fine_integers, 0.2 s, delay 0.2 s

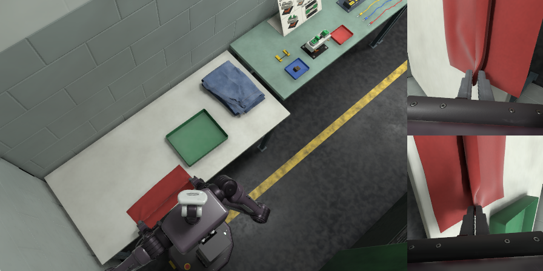R 306 -177 33, 70 3 -72, 72 3 70, 2. L 291 237 32, 70 3 -72, -72 -3 -70, 9. Base. Camera -140 115 2206, 27 -24 -93, -64 -77 1
30587,-17677,3285,17336,18181,7383,206,29137,23691,3198,-18022,17245,-6996,948,0,0,0

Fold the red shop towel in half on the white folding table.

28285,-17922,2001,17231,18089,7445,546,26555,23504,1915,-17961,17151,-7143,598,-11,2,1
